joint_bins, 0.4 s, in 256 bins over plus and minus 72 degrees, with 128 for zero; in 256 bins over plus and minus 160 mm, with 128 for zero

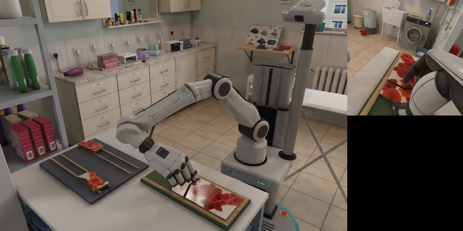R joints 24 37 72 -14 136 -155, 550 -81 42, -37 19 -91, 8 98 17, 34, tips 22 29 177, 21 105 178, 9 61 105, -14 57 93, -30 55 85. Torso joints 359. Base. Camera 1244 387 686, -73 -55 -41, -59 81 -2

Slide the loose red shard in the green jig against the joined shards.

127 128 129 130 126 130 61 127 128 128 128 128 128 128 128 128 128 128 128 128 128 128 128 128 128 128
